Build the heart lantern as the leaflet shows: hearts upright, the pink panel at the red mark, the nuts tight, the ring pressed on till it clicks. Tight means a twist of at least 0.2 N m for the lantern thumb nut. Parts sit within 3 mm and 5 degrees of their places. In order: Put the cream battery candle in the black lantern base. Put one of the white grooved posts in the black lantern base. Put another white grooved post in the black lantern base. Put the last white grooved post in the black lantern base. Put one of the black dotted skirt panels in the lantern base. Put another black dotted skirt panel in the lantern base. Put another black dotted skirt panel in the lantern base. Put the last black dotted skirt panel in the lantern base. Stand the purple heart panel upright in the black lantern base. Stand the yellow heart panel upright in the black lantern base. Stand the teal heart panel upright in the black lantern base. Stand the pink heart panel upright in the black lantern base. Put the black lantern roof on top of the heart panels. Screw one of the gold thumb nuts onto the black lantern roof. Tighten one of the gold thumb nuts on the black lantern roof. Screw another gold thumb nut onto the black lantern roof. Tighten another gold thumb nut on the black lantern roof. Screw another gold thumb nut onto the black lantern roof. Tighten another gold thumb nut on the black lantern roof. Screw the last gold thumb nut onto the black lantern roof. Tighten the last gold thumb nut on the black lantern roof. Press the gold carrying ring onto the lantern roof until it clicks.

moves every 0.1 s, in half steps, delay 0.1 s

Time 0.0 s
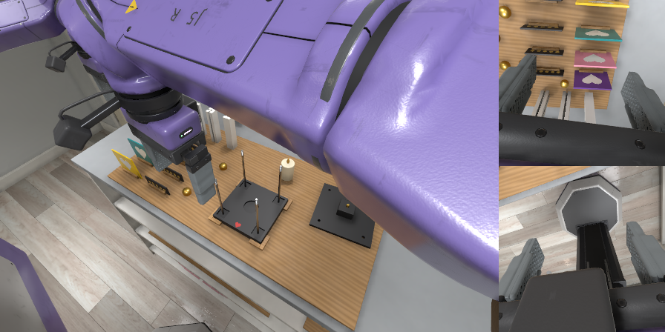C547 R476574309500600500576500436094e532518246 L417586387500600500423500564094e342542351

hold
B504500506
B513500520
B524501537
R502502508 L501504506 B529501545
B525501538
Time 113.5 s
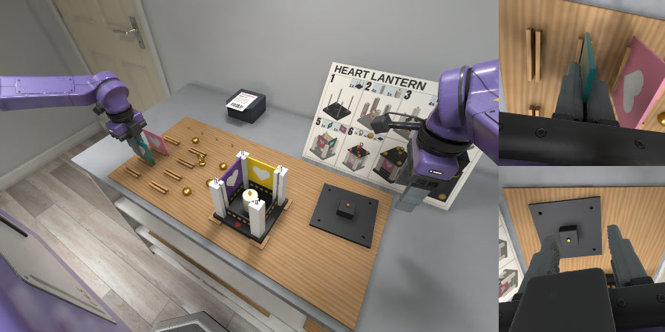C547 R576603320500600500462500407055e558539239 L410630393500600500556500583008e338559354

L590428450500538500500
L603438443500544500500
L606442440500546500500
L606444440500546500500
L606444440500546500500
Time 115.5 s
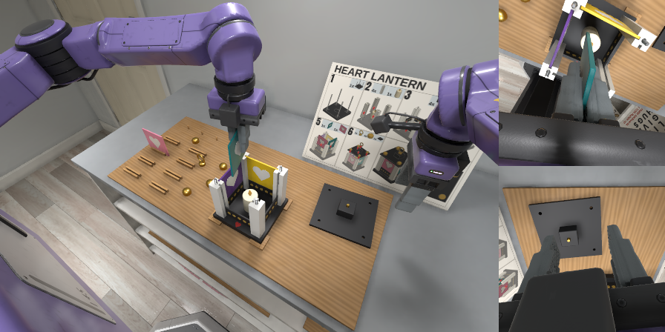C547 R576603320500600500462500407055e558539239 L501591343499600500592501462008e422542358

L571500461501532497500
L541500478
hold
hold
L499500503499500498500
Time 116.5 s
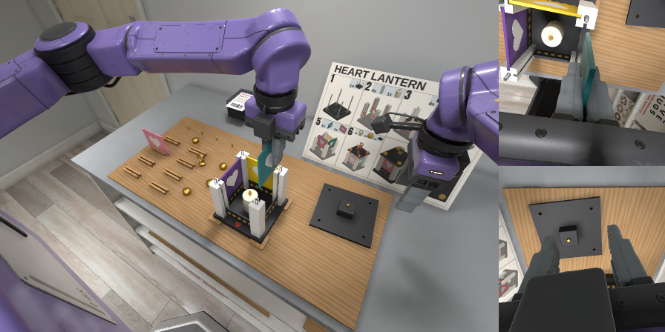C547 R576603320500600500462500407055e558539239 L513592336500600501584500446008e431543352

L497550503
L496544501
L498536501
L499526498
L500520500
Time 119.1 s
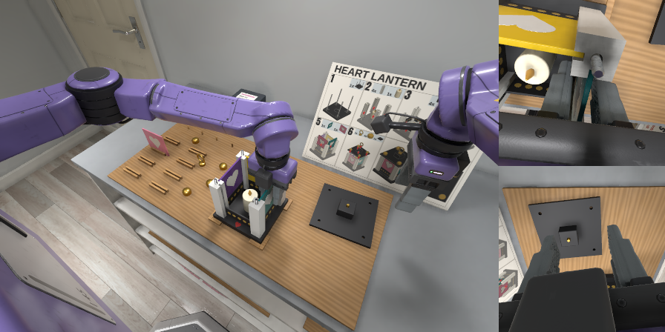C547 R576603320500600500462500407055e558539239 L513625337500600500584500446025e431561353

R497506503500500500505 L500488500
R492516512500502500500 L498468501
R483538523 L498440501
R471560536500504500500 L495414504500498500500
R462580548499506498500 L478406517500490500500
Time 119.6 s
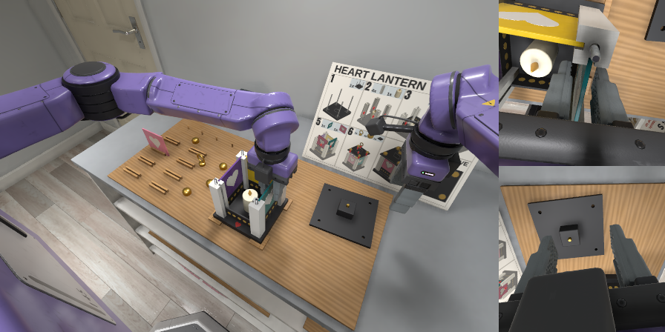C547 R574608323500600500461500408060e558540242 L513617337501600500584500446025e430556354

R458590554502508499500 L452414537500478500500
R457592556502508499500 L423436556500464500500e425474551
R457590556502506499500 L403458572498456501500e402488558
R460580549502506499500 L392476578498450501500e397500555
R469562537 L390486583499448503500e386502549
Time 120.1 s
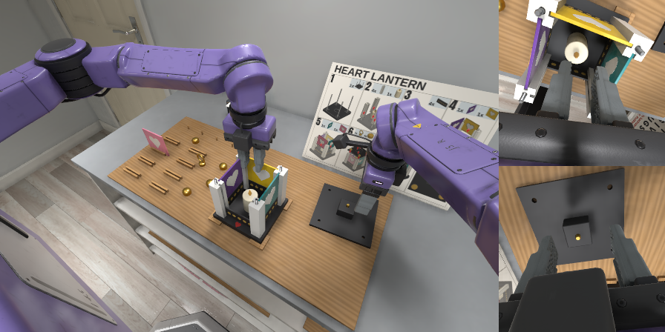C547 R565628334500600499456499410060e555549255 L497603348502600500595499468025e414551364

R481540524 L389496581499448503500e385506540
L389508580499448503500e386516532
L391518579499448503500e385520523
R500500500500500500500 L389526581501448502500
L389530581501448502500
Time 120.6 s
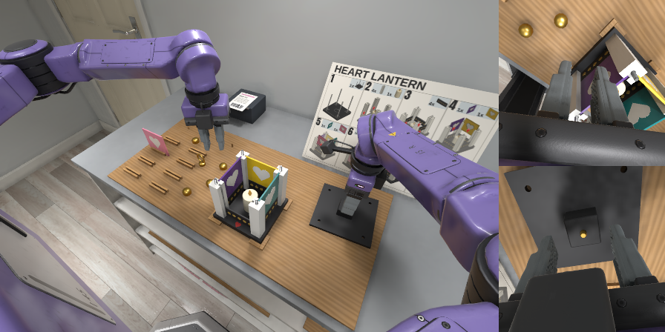C547 R563633337500600500455500411060e554551258 L476604363501600500600499502025e395552369

R500500500 L391530581501448502500
L391530581499448503500
L391528581499448503500
L391528581498450501500
L391528581500450500500
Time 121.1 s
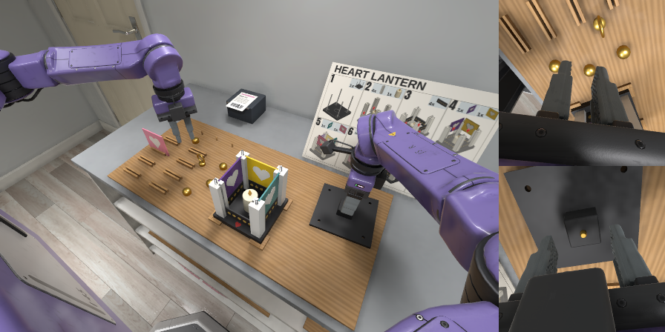C547 R563633337500600500455500411060e554551258 L453610380501600500592500540025e372556369

L392528578500450500500
L393528580501448502500
L393528580501448502500
L393528580501450502500
L403524572500456500500
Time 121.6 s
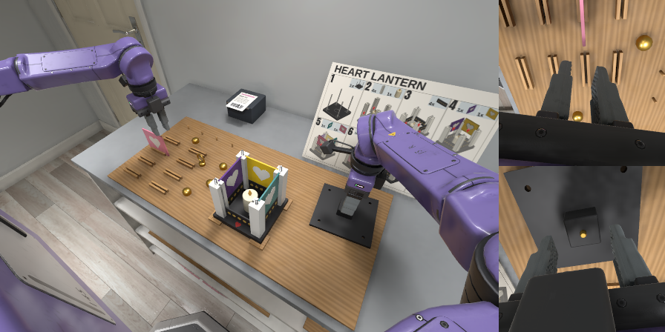C547 R563633337500600500455500411060e554551258 L430616397501600500570500571025e354557364

L421520557500464500500
L447514537500476500500
L475506518501488502500
hold
hold
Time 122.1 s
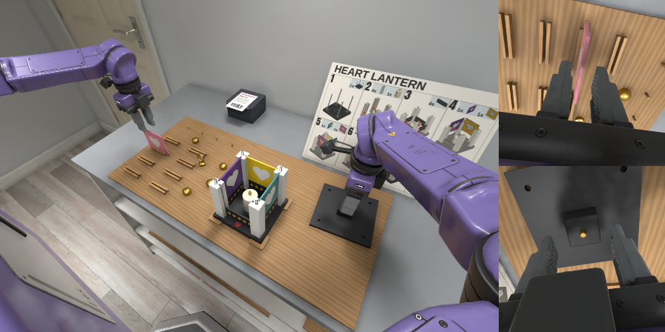C547 R563633337500600500455500411060e554551258 L416619407500600500554500584025e347558360

hold
L500500500
L500508500
L500522500
R500506500 L500540500e502520499
R500518500 L500556500
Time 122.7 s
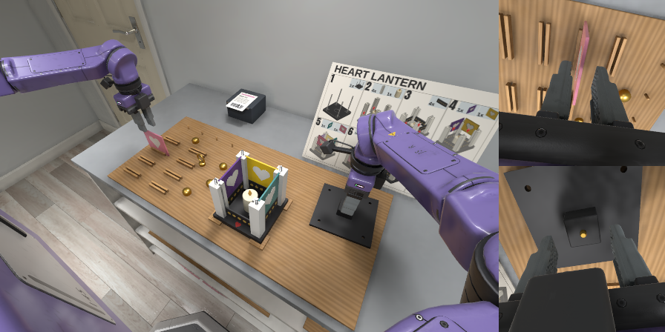C547 R563633337500600500455500411060e554551258 L416621407500600500554500584025e347558360

R499532498 L500568500
R499544498 L502570499502498499500
R499546498 L502562499
R502540499 L501548497
R502526499 L499530498500500500500
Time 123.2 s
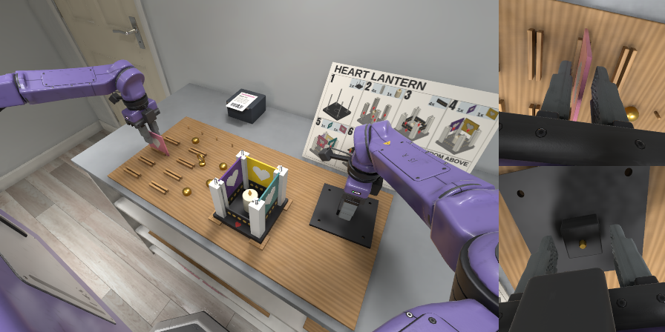C547 R562640337500600500455500411060e554555260 L417635407500600500553500585025e349563360

hold
L500504500
hold
R500500500500500500460 L500500500500500500476
R500500500500500500460
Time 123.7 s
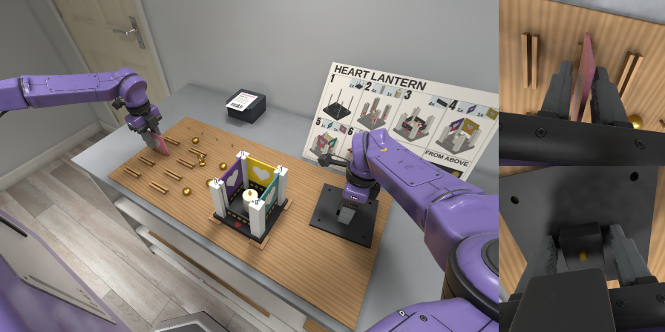C547 R563643337500600500455500410060e554556260 L417638407500600500553500585025e349564360

R500500500500500500460 L500502500
R500500500500500500490
R500500500500500500490
R500500500500500500490
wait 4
R498480501 L500482500
R496454501500502500500 L503462497
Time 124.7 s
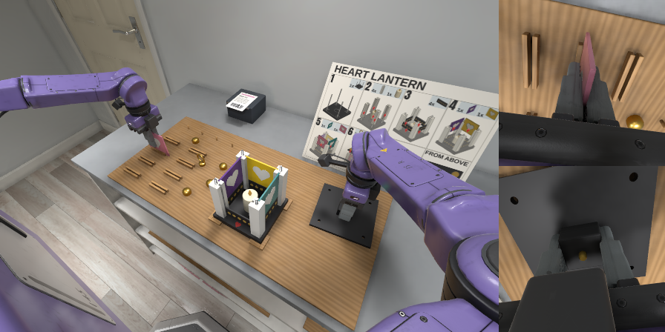C547 R563643337500600500455500410039e553556260 L417638407500600500553500585008e349564360

R488414502500504500500 L517432483
R479386501500506500500 L532416467
R473368502500508500500 L553416442
R470362500500510500500 L568428426
R468362501498512501500 L580440417
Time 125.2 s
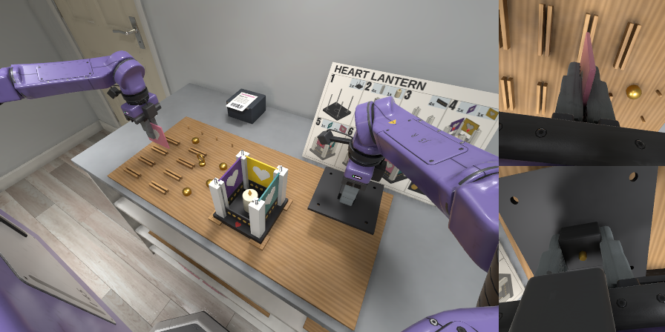C547 R559623338500600500452501412039e555548257 L423624400500600501553499585008e348560361

R468366501498510501500 L583446414
R471386502498508501500 L583446414
R477412502500506500500 L583446412e555498522
R487448500 L583444412
L583444414
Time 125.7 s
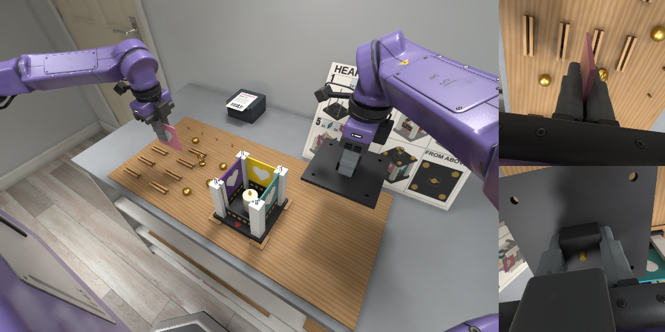C547 R553598338500600500446500416039e553535254 L441612382500600501553499585008e357558365

L583444414
R500500500 L583446414
L583446412
L583446412
L583448412
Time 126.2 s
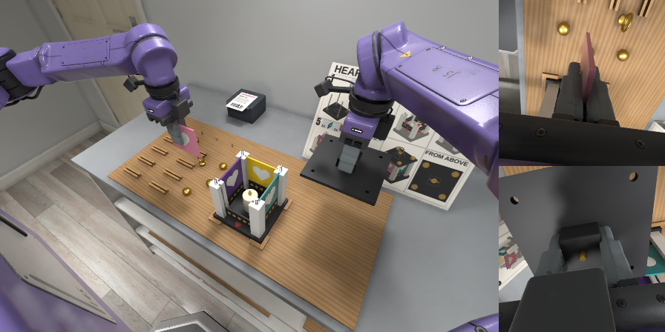C547 R553597338500600500446500416039e553534254 L459600364500600501553500585008e374555369

L584452411
L586462411
L588474408
L589486405
L588494408
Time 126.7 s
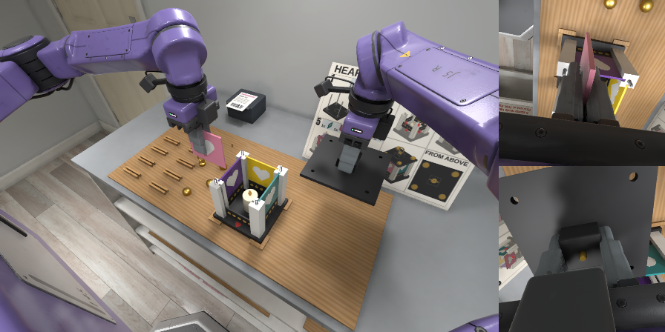C547 R553597338500600500446500416039e553534254 L477591345499600500553500585008e396551369

L573498422
L556500443
L531500467
hold
hold
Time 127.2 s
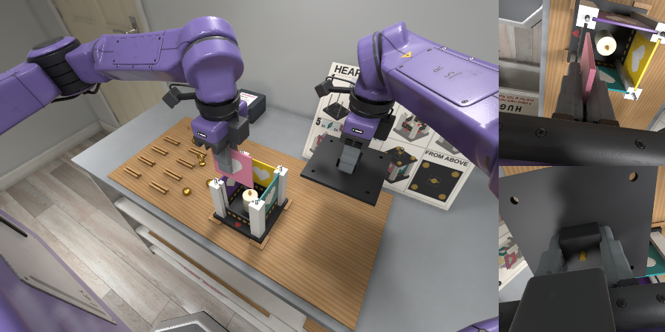C547 R553597338500600500446500416039e553534254 L491591331500600500553500585008e415550364

L498500501
hold
L500502500
L500516500500502500500
L498532501
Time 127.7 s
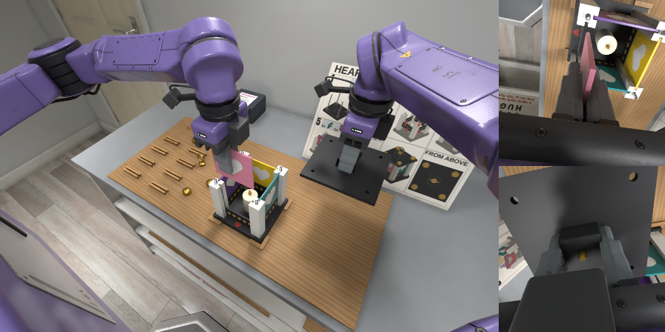C547 R553597338500600500446500416039e553534254 L491591331500600500553500585008e414550364

L498546501
L498550501
L497544499
L497536499
L498526501502500499500
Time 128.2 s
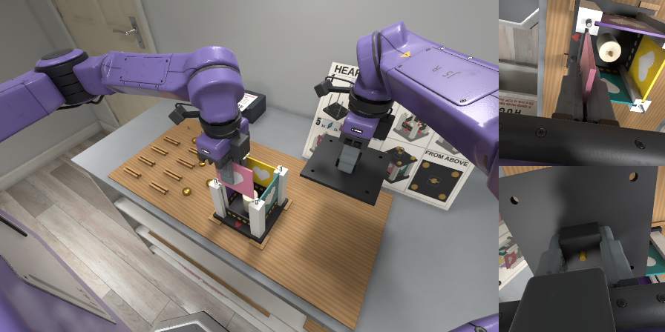C547 R553597338500600500446500416039e553534254 L490600331500600500554500584008e414555364

L500520500
hold
hold
hold
hold
L498520501
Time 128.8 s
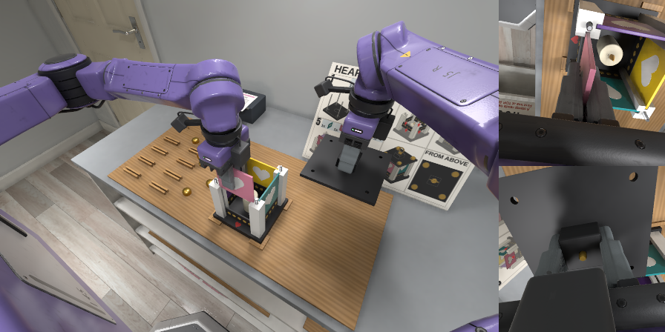C547 R553597338500600500446500416039e553534254 L491604332500600501554499584008e414558364

L498544501
L498576501
L500590500
L500584500
L500566500
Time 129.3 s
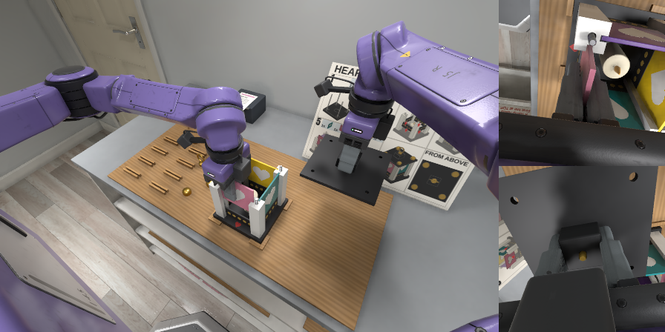C547 R553597338500600500446500416039e553534254 L490618332500600501554499584008e413566363

L500544500
L500532500
hold
L500508500
hold
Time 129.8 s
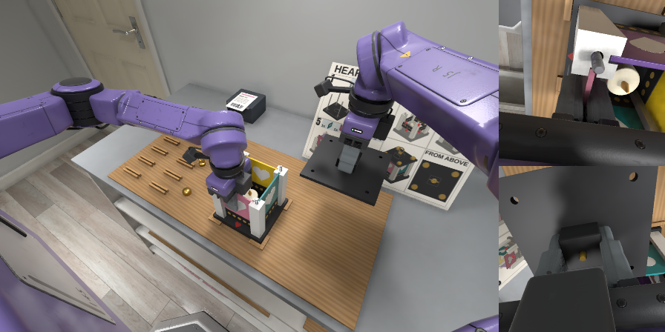C547 R553597338500600500446500416039e553534254 L490625332500600501554499584008e413569363

hold
L500502500500500500517
hold
hold
hold
L497488499
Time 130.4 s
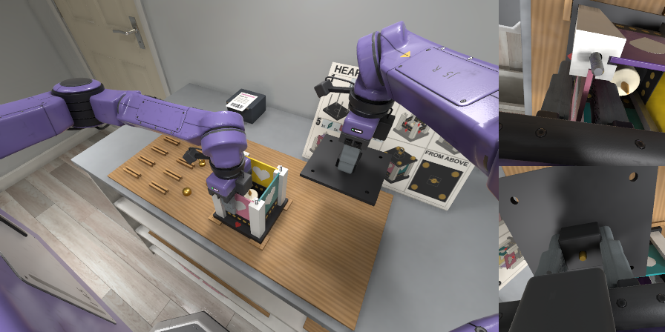C547 R553597338500600500446500416039e553534254 L491625332500600501554499584025e412569363

L497470499
L500442500
L500416500
L495398510500502500500
L486396526501506502500
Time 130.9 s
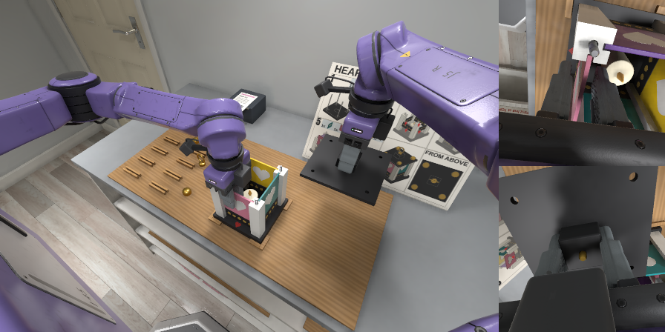C547 R553597338500600500446500416039e553534254 L490615332501600501554499584025e413563364

R489498500 L473416555501512502518
R471498502 L459452585500520500500
R443498506e498504507 L448488609498526501500
R410498510 L444514619498528501500
R385498511 L445532616500528500500
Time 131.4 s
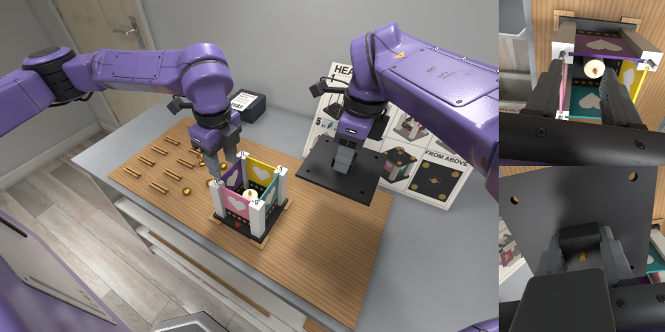C547 R548597338500600500446500416039e553534255 L483602347500600500564499577043e400555368

R374498510 L446544614501526502500
R371500509 L447554609503526501500
R371500509499500503500 L449556610501524502500e442522504
R372500511 L449558610500526500500
R372498511 L449558610500524500500
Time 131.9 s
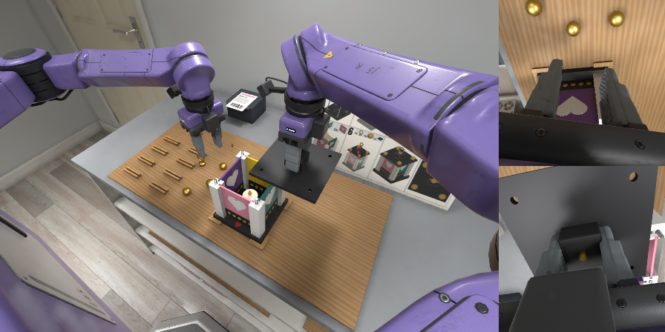C547 R521597340500600500446500416039e549533263 L472612371500600500578500563043e387558370

R386498510 L449558610502526499500
R408498506 L448558609502526499500
R441500503 L449556610502526499500
R470500500 L449556610502524499500
L451556610502524499500
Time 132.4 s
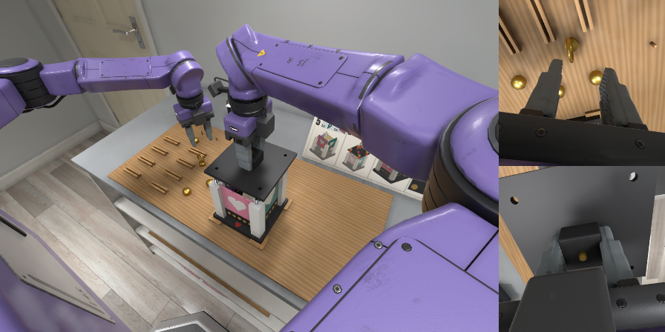C547 R500597342500600500446500416039e543532271 L460625395500600500589500547043e380561370

L450558608502526499500
L455550598502524499500
L463542578502518499500
L476526551502512499500
L490512525
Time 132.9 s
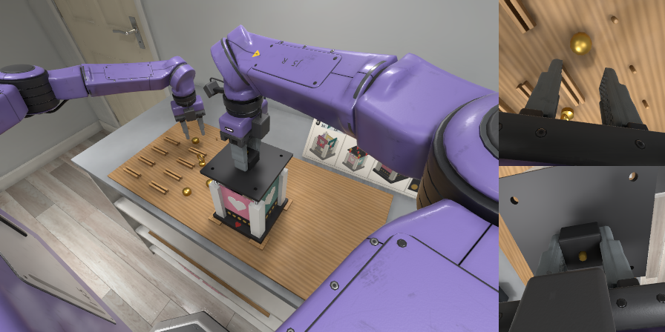C547 R500597342500600500446500416039e543532271 L451635414500600500595500532043e381564369

hold
hold
hold
hold
R500512500
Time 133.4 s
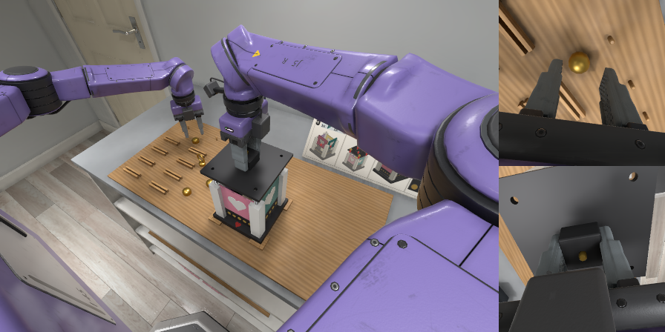C547 R500597342500600500446499416039e543532271 L450637417501600501596499530043e382565369

R502524499 L500500500
R502534499
R502532499
R500526500
R497520499
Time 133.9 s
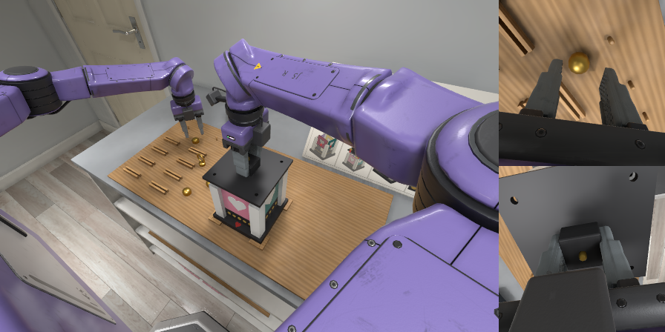C547 R500602342500600499446499416039e544535271 L450637417501600501596499530043e382565369

R497512499
hold
hold
hold
R500504500
R500510500
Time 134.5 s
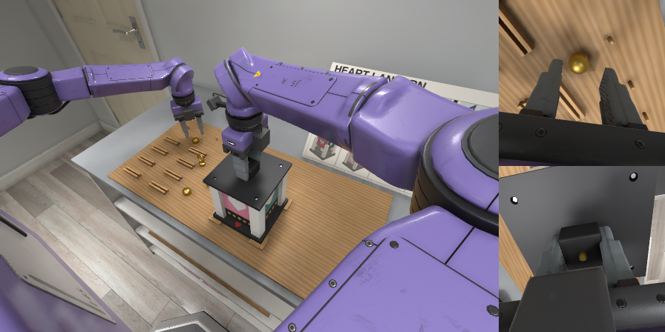C547 R500605342500600500446500416039e544536272 L450637417501600501596499530043e382565369

R500514500
R500514500
R500510500
hold
hold
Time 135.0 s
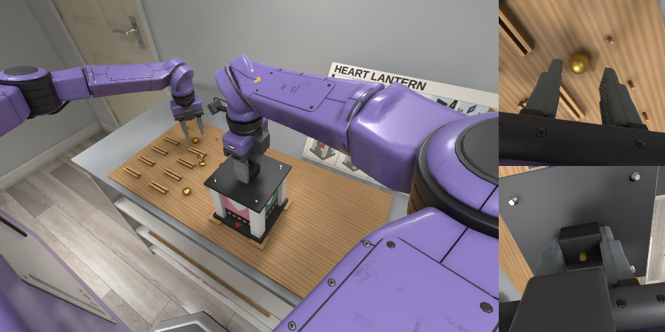C547 R500607342500600500446500416039e544537272 L450637417501600501596499530043e382565369

R502502499500500500500 L497520499
L497538499
L497550497
R500502500 L499544498
L499528498
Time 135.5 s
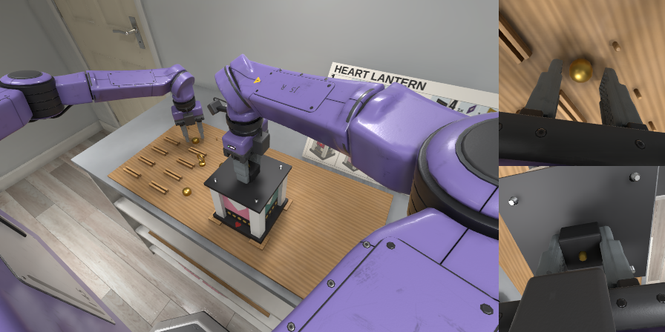C547 R500607342500600500446500416039e544537272 L449644417500600500596499530043e383568369

L500514500
hold
L500500500500500500460
L500500500500500500460
L500500500500500500473
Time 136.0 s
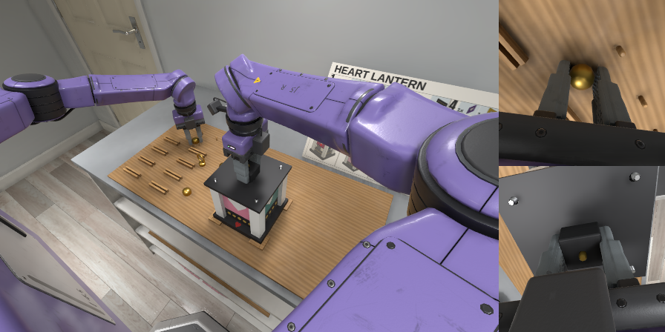C547 R500607342500600500446500416039e544537272 L449645417501600501596499530023e383569369

hold
hold
hold
R500500500
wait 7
R500500500500500500517
hold
hold
hold
R500496500 L502496499
R500480500 L501480497500498500500
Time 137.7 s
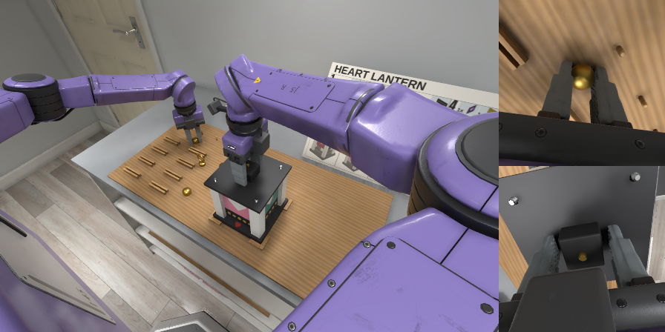C547 R500607342500600500446500416056e544537272 L449645417501600501596499530023e383569369

R507462495 L504458488500494500500
R527446488500498500500 L515436460500482500500
R551446477500496500500 L529426428498468501500
R584462467500494500500 L538426401498456501500
R606484459500492500500 L543430390498450501500
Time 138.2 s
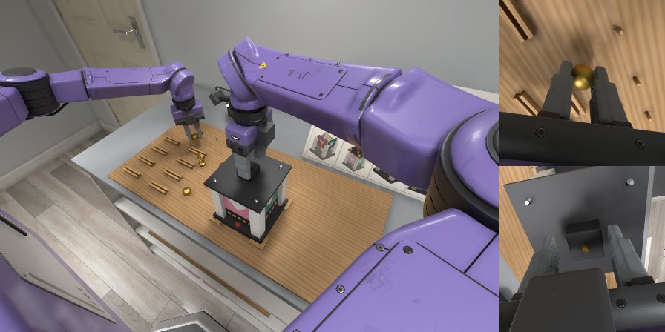C547 R503600341500600500447500415056e546533268 L451637412501600501593499538023e380565369

R619502454500492500500 L543436386498448501500
R622508455500492500500 L545440385498446501500
R622512455500492500500 L544440383498446501500
R622512455499492498500 L544440383498446501500
R621512453499492498500 L544442382498446501500
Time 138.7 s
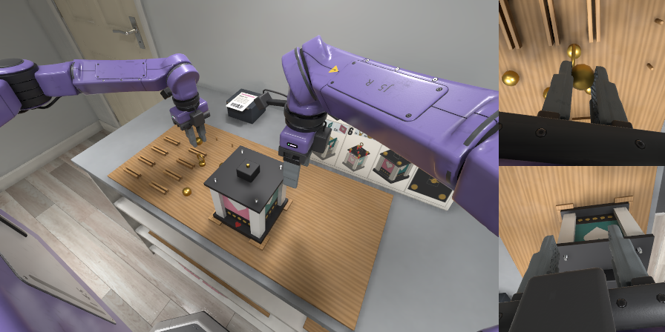C547 R530599331499600501453500412056e555534249 L462621386500600501569499573023e379560370

R621512453497492499500 L544442383498446501500e539500501
R621512453498492501500 L544442383498446501500e547500500
R621512453500492500500 L544442383498446501500
R621512453499492498500 L544442383498446501500
R616512455499492498500 L544444383500446500500
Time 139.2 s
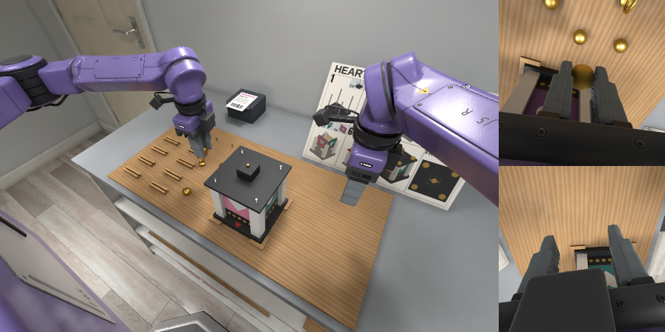C547 R557602321499600500458500409056e558536236 L471609361500600501535499594023e389559370

R593508463499494498500 L546454383499446498500
R568506475 L543470390499448498500
R538502486499498498500 L531496416497460499500
L517514449498476501500
L507516478
